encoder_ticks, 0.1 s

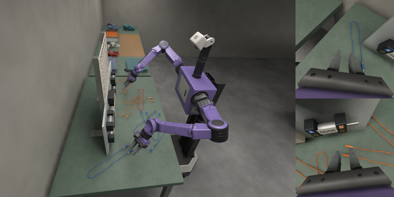R joints 137 55 29 114 61 47 47, 576 -295 107, 57 2 -82, 4 -100 1, 28. L joints 153 68 15 117 -104 -63 -84, 550 423 123, 58 27 -76, 42 -91 0, 28. Torso joints 742. Base. Camera 590 925 954, -15 -76 -64, -99 13 8
3606,2673,2380,3341,2747,2583,2584,28,3783,2827,2220,3378,864,1333,1091,28,742,0,0,2048

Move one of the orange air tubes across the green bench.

3502,2573,2471,3267,2928,2506,2374,28,3784,2827,2219,3378,865,1333,1090,28,742,0,0,2048
